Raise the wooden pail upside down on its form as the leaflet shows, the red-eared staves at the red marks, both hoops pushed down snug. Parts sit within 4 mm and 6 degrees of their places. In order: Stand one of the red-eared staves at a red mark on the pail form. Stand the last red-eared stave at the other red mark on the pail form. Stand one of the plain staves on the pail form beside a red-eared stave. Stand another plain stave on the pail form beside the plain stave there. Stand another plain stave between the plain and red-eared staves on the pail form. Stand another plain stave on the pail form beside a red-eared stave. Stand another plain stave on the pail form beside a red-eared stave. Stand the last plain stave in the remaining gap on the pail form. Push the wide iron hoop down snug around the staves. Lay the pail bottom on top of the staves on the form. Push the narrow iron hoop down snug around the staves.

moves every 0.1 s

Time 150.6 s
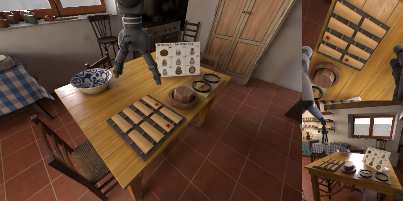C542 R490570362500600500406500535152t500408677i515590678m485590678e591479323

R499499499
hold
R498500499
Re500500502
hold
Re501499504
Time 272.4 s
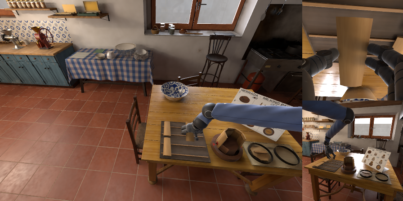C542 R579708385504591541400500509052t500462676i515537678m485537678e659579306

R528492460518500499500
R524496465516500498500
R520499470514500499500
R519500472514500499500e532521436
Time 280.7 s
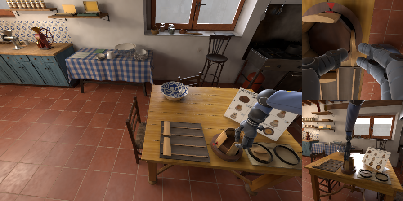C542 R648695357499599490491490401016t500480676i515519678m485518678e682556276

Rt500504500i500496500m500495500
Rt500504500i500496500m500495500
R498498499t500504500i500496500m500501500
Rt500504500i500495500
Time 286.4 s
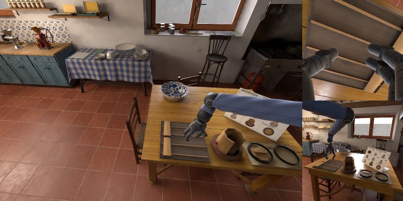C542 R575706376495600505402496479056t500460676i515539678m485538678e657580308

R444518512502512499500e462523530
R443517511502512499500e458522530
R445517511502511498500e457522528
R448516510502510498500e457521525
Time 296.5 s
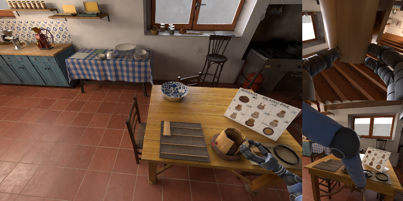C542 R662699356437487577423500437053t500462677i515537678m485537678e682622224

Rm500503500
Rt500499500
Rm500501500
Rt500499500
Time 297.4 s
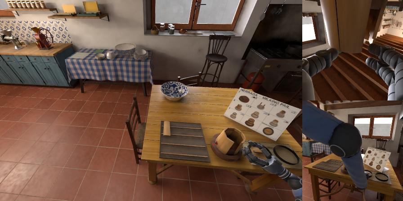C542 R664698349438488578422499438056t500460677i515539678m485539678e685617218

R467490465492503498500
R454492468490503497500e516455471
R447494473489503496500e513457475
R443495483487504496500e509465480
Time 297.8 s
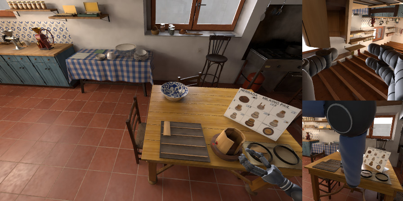C542 R646696336443502582418494443055t500460677i515538678m485539678e692597205

R441496493486504496500
R441496505485504495500
R442496517484504495500
R446496527483505495500e503493519
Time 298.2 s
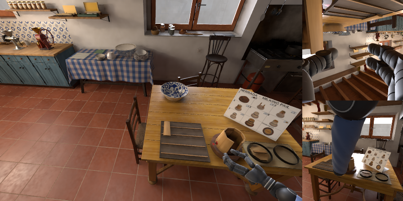C542 R621695339450523584413487452055t500460677i515538678m485539678e694590203

R450496534483505494500e502496532
R453496539483505494500e500500541
R456497542483506495500e498502550
R458497544482506495500e495501560
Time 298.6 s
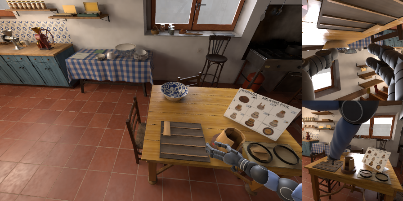C542 R601695355460547579408484464055t500460677i515538678m485538678e694590221

R460499544482506494500e491498569
R462503542483506494500e486507566
R464506540484505495500e481516562
R467510537485505495500e477511566
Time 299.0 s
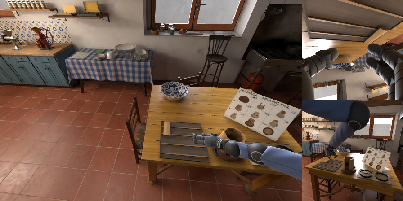C542 R585698373471568568404483476055t500460677i515538678m485538678e688594250

R468510536486505495500e472503572
R468511535486505495500e467499574
R468511535486505495500e462498573
R469511535487505496500e458496570
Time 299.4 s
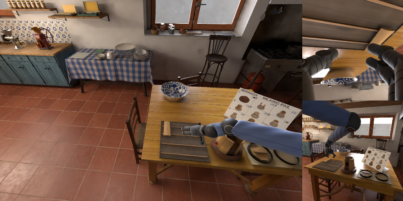C542 R572704389480581555402485486055t500460677i515538678m485538678e674596281

R469512534487505496500
R469513534486505495500
R468512534486505495500
R468512534486505495500
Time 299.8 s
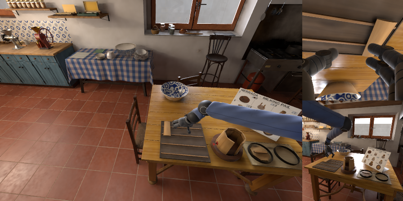C542 R560710404489591539401489496055t500460677i515538678m485538678e652596308

R469513533487505495500e437500552
R471512532488505496500
R472511531488505496500
R473511530489504496500
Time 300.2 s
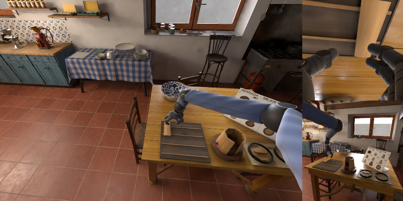C542 R548716418496598521400495505055t500460677i515538678m485538678e625596328

R476509526491503496500
R481507520493503497500
R489503510496502498500
hold
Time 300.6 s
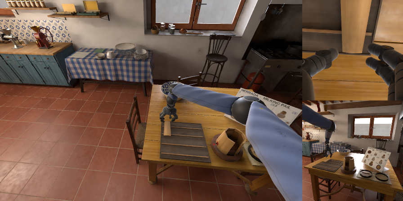C542 R541720427500600510400499509055t500460677i515538678m485538678e603597337

hold
R500499500
R499499500
hold
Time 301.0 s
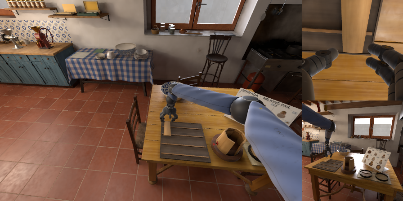C542 R541720427501599510400500509055t500460677i515538678m485538678e602597338

hold
hold
R500499499
hold
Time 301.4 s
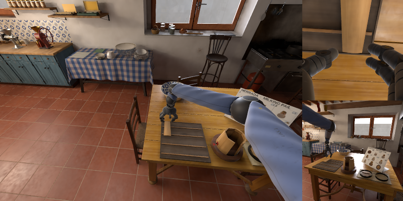C542 R541720427501599510400500509055t500460677i515538678m485538678e603597338

hold
hold
R498508500
R498516500
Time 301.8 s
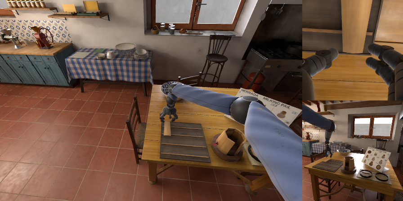C542 R541722427501599510400500509055t500460677i515538678m485538678e602598338

R499517499
R499514499
R499512500
R499509500
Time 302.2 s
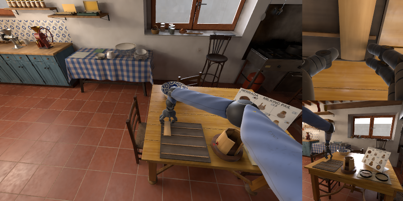C542 R541729428501599510400500509055t500460677i515538678m485538678e599603337

R499507499
R499505499
R499502499
hold
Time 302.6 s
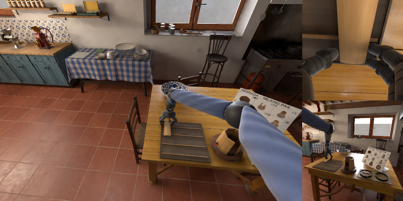C542 R541732427501599510400500509055t500460677i515538678m485538678e598604337

hold
Rt500504500i500496500m500496500
Rt500505500i500495500m500495500
Rt500505500i500495500m500495500
Rt500499500i500501500m500499500
Rt500505499i500496499m500497499
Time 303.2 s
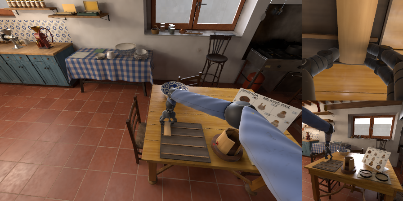C542 R541732427501599510400500509049t500463677i515536678m485535678e599604337

Rt500511497i500492498m500493498
Rt500515496i500489497m500490497
Ri500489498m500490498
Rt500514497m500490498
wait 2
R499486499e500491503
R500473497501500500500
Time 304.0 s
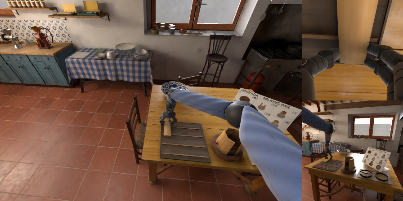C542 R541730427501599510400500509047t500465676i515535678m485534678e599602337

R507465489504500500500
R515463479508500499500
R523469472511500499500
R526477467513500499500e561489472
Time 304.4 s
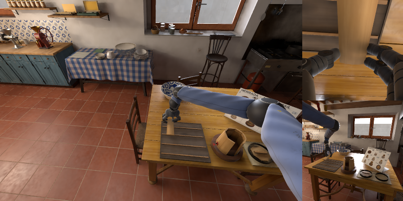C542 R547715420502597522400500509047t500465676i515535678m485534678e621595331

R528480463515500499500e559477472
R530479459516500498500e559477467
R532478457517500498500e561486458
R534478455518500499500e561492450
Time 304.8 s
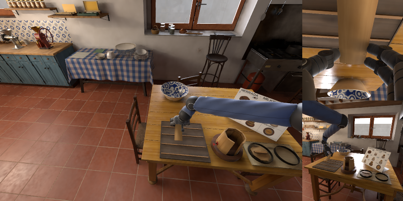C542 R561706403505589546400500509047t500465676i515535678m485534678e647587316

R533478456518500499500e557496446
R530481460516500499500e549499447
R527484465515499499500e543497448
R522487471513499499500e536503449
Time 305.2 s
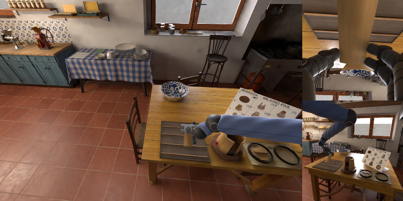C542 R574697386506574567400500509047t500465676i515535678m485534678e668584294

R517490477511500499500e530511452
R515493480510500499500e524515455
R515493481509500499500e521517456
R515493482509499499500e518516458
